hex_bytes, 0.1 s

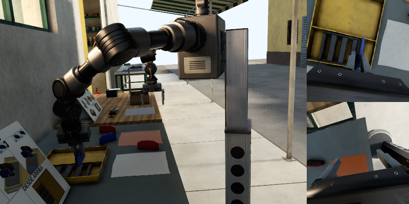R -21 327 1603, 0 100 0, 100 0 3, 110. L -310 380 990, -2 91 41, 100 0 4, 16. Base. Camera 480, -1 20 98, 100 6 0

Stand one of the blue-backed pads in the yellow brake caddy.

8008008008008008000007CD80886C800800800FFF800800800
